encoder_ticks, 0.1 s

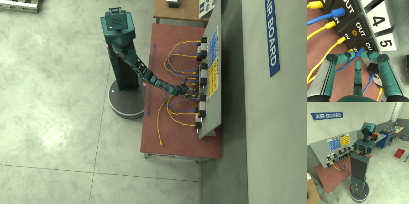R joints -49 28 60 43 -81 16, 366 510 116, 23 74 -63, 92 4 38, 18, tips 0 -17 152, 15 9 152, -15 9 152. Torso joints 799. Base. Camera 973 -48 2122, -29 10 -95, 25 97 3
1494,2369,2735,2536,1122,2233,18,0,-17,152,15,9,152,-15,9,152,799,0,0,2048

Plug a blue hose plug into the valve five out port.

1501,2340,2752,2563,1164,2189,19,0,-17,152,14,8,152,-15,9,153,799,0,0,2048
